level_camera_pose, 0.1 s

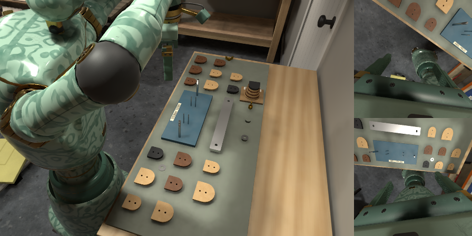R -24 381 598, 0 100 0, 1 0 -100, 110. L -59 475 955, 0 100 0, 1 0 -100, 110. Base. Camera 686, 0 70 71, 100 0 0
R494595400500600500501500400110 L485619489500600500501500400110 B500500500

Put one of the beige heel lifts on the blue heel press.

hold
